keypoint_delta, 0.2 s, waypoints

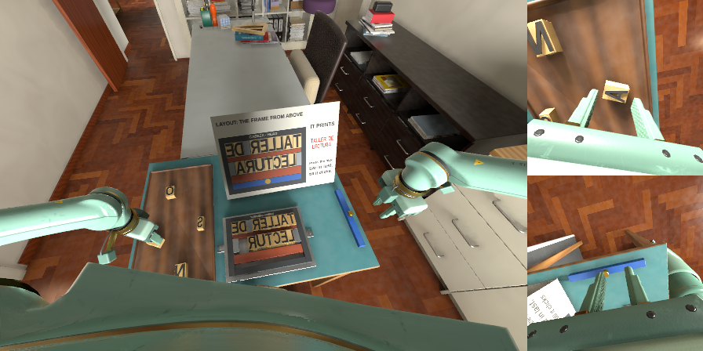R 344 524 242, 0 100 0, 16 0 -99, 30. L -346 595 179, 0 100 0, -96 0 26, 53. Base. Camera 655, 0 83 56, 100 0 0

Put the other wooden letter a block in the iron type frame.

R500500500500500500500500500 L499515500 B500500500
